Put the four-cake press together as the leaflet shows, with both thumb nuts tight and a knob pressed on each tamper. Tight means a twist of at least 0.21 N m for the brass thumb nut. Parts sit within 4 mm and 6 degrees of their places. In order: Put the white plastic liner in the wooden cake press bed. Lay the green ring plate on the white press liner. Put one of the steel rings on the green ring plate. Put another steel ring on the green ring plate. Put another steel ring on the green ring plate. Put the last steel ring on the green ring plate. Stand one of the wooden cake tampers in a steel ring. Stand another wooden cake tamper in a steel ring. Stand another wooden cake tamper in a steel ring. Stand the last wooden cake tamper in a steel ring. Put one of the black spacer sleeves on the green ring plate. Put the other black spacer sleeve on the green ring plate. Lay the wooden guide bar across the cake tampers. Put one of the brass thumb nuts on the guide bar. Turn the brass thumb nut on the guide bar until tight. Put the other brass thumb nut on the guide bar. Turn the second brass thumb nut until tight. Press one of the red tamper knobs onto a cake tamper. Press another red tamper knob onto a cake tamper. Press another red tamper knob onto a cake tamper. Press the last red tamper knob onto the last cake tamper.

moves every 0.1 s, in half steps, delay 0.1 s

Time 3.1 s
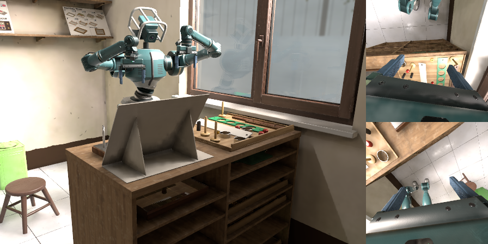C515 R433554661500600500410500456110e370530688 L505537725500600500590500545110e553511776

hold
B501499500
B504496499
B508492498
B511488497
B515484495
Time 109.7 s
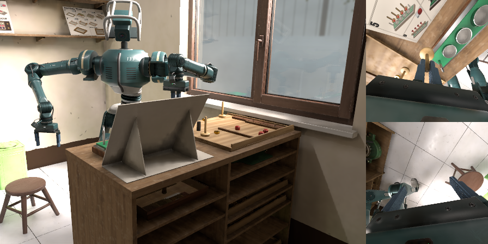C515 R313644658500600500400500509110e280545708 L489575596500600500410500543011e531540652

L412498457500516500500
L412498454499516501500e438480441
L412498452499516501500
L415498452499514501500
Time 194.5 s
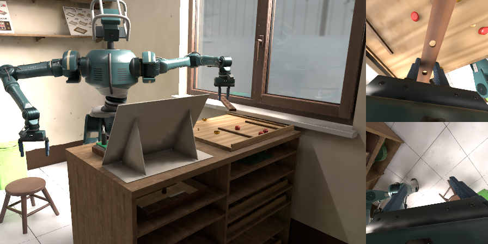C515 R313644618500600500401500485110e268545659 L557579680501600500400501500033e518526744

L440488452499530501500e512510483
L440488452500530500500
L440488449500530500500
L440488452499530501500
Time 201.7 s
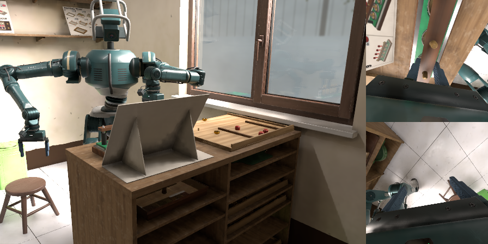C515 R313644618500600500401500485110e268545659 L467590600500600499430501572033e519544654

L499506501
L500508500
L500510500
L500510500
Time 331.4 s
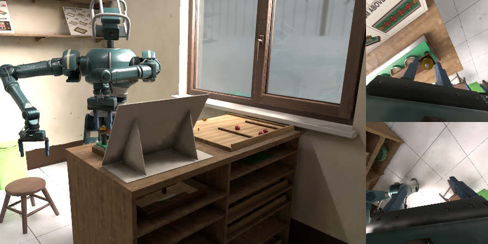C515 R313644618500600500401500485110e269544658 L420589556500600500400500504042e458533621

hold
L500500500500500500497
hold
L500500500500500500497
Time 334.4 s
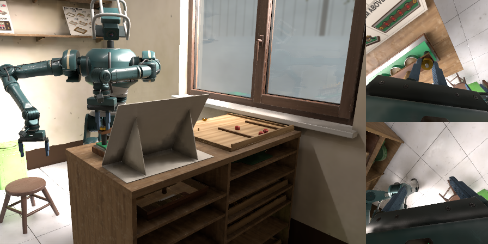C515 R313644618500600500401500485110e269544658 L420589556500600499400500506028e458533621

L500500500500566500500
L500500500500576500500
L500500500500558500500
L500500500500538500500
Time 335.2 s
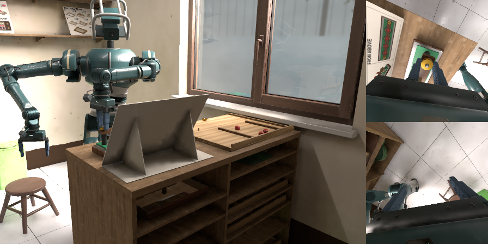C515 R313644618500600500401500485110e269544658 L420589556500600499426500567029e458533621

L500500500500526500500
L500500500499526499500
L500500500499530499506
L500500500500552500500
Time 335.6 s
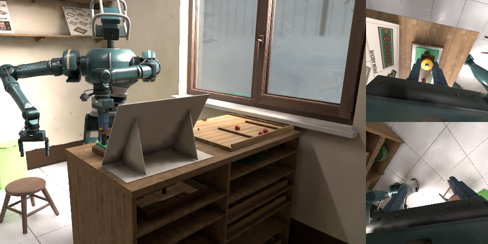C515 R313644618500600500401500485110e269544658 L420589556500600499438501578028e458533621

L500500500500572500506
L500500500500500500506
L500500500500468500506
hold
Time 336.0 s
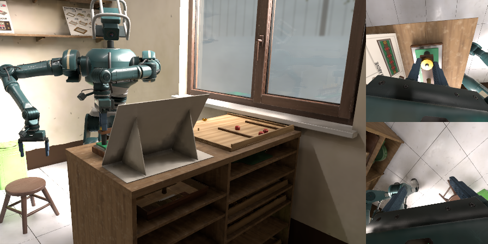C515 R313644618500600500401500485110e269544658 L420589556500600499450500587029e458533621

hold
hold
L500500500500500500514
hold
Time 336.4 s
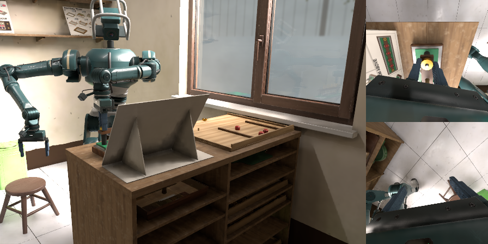C515 R313644618500600500401500485110e269544658 L420589556500600499450501587033e458533621

hold
hold
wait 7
L500500500500494500500
L500500500500472500500
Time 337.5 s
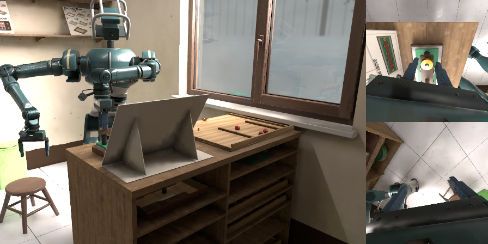C515 R313644618500600500401500485110e269544658 L420589556500600499450501587043e458533621

L500500500500450500500
L500500500500440500500
L500500500500438500500
L500500500501438501500
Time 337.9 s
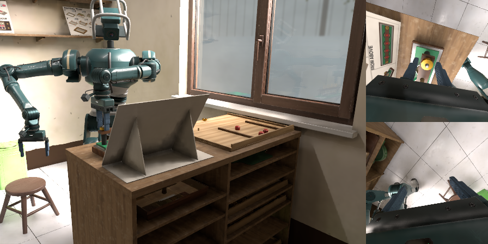C515 R313644618500600500401500485110e269544658 L420589556500600499426500567043e458533621

L500500500500438503500
L500500500500438500500
L500500500500438500500
L499500499500444500500
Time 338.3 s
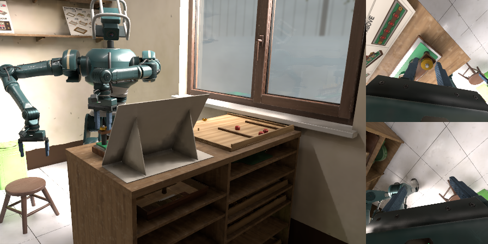C515 R313644618500600500401500485110e269544658 L420589556499600499404500527043e459533621

L500500500500466500500
hold
hold
hold
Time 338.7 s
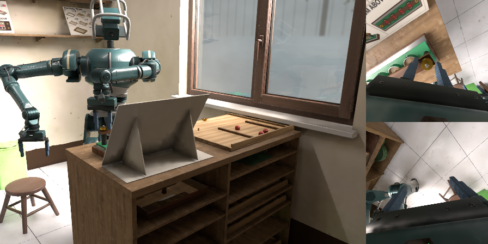C515 R313644618500600500401500485110e269544658 L420589556500600499400500500043e459533621

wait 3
L500500500500500500497
hold
hold
L500500500500500500497
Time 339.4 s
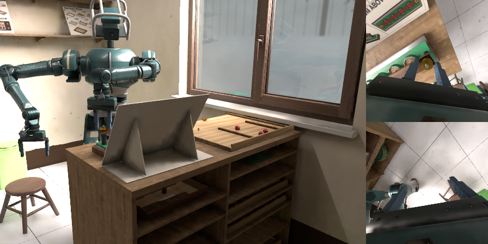C515 R313644618500600500401500485110e269544658 L420589556500600499400500501040e459533621

hold
L500500500500500500497
hold
L500500500500500500497
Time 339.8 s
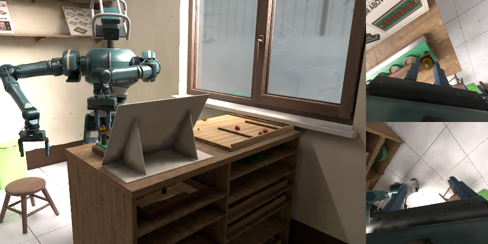C515 R313644618500600500401500485110e269544658 L420589556500600499400500501034e459533621

hold
L500500500500500500497
hold
L500500500500500500497
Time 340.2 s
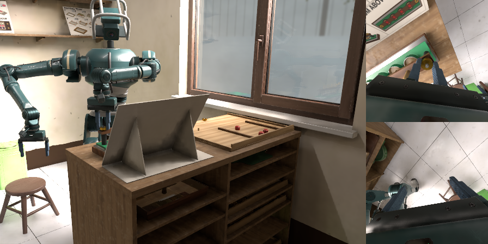C515 R313644618500600500401500485110e269544658 L420589556500600499400500501028e459533621

hold
L500500500500500500497
hold
L500500500500500500497
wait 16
L500500500500502500500
L500500500500510500500
L500500500500516500500
L500500500500520500497
L500500500500522500500
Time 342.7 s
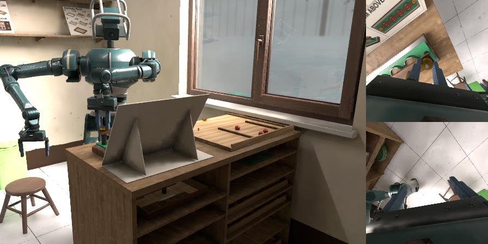C515 R313644618500600500401500485110e269544658 L420589556500600499400500507028e459533621

L500500500500524500500
L500500500500524500500
L500500500500518500500
L500500500500512500500
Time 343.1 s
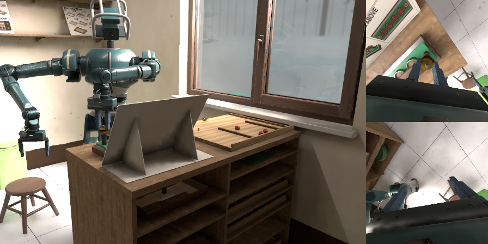C515 R313644618500600500401500485110e269544658 L420589556500600499403500522029e458533621

L500500500500508500500
L500500500500508500500
L500500500500510500500
L500500500500510500506
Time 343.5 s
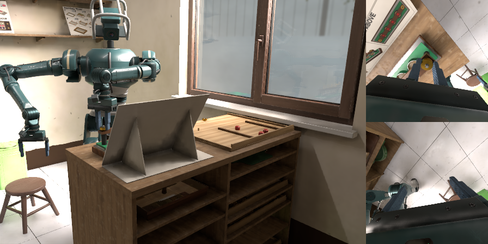C515 R313644618500600500401500485110e269544658 L420589556500600499404500528029e458533621

L500500500500508500500
L500500500500508500500
L500500500500500500500
L500500500500496500500
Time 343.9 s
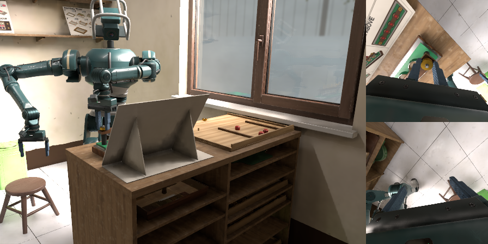C515 R313644618500600500401500485110e269544658 L420589556500600499406500534029e458533621

hold
hold
hold
L500500500500500500515
L500500500500500500514
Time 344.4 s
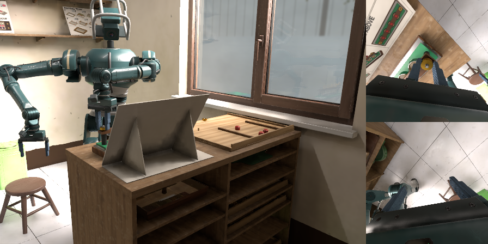C515 R313644618500600500401500485110e269544658 L420589556500600499405500532031e458533621

hold
hold
hold
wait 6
L500500500500494500500
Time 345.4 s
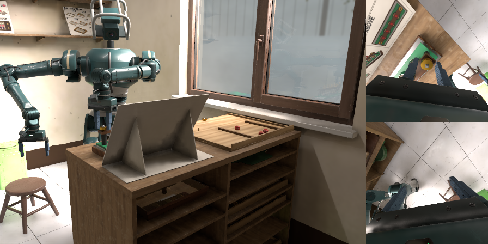C515 R313644618500600500401500485110e269544658 L420589556500600499405500532043e458533621

L500500500500474500500
L500500500500454500500
L500500500500452500500
L500500500500470500500
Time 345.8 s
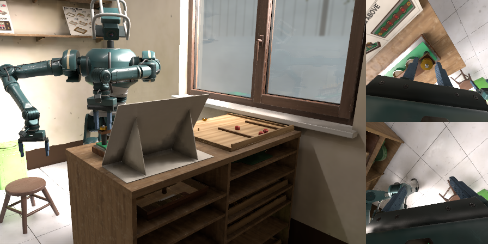C515 R313644618500600500401500485110e269544658 L420589556500600499401500510043e458533621

hold
hold
hold
L501500501
hold
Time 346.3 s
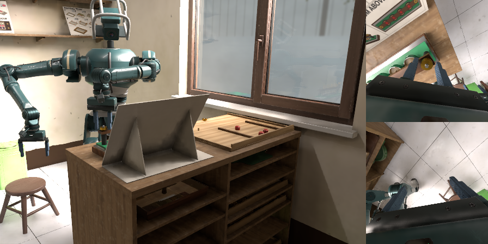C515 R313644618500600500401500485110e269544658 L420589556500600499400500502043e458533621

hold
L500500500500500500492
hold
L500500500500500500492
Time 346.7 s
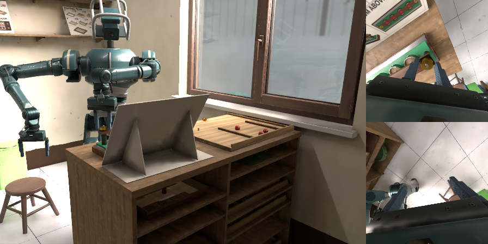C515 R313644618500600500401500485110e269544658 L420589556500600499400500502035e459533621

L500500500500500500492
L500500500500500500492
L500500500500500500492
hold
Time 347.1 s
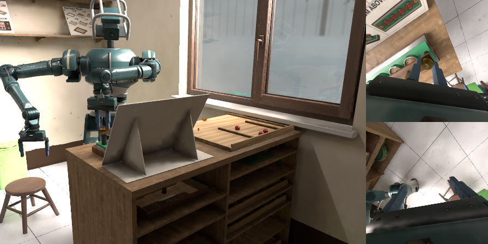C515 R313644618500600500401500485110e269544658 L420589556500600499400500502027e459533621

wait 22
L500500500500502500500
L500500500500510500500
L500500500500518500500
L500500500500522500500
L500500500500496500500
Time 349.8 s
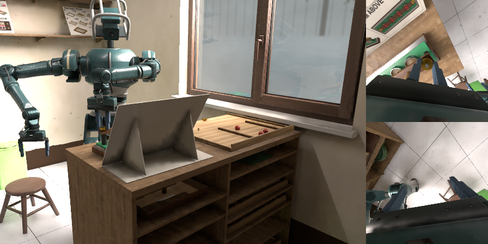C515 R313644618500600500401500485110e269544658 L420589556500600499401500511028e459533621

hold
hold
hold
hold
L500500500500500500516
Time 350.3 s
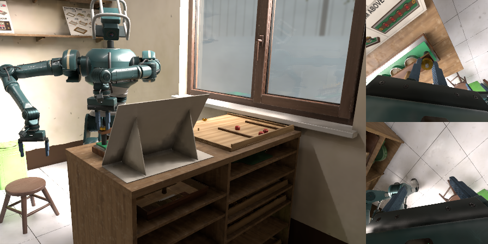C515 R313644618500600500401500485110e269544658 L420589556500600499400500506027e459533621

hold
hold
hold
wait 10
Re497506506 L500484500
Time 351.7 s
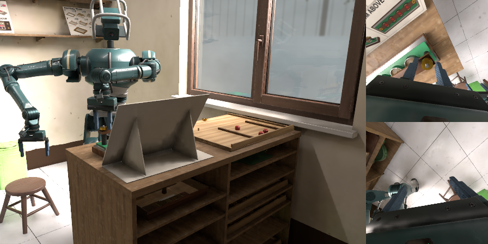C515 R313644618500600500401500485110e269544658 L420589556500600499400500506043e459533621

L501468501
L501452504
L507444510500498500504
L525454529500494500500
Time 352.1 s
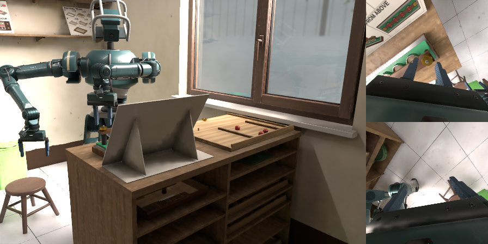C515 R313644618500600500401500484110e268545659 L420583556500600499400500506043e459531621

L544470549500492500497
L562482565501490501500
L569488572501488501500
L571496576503486500500
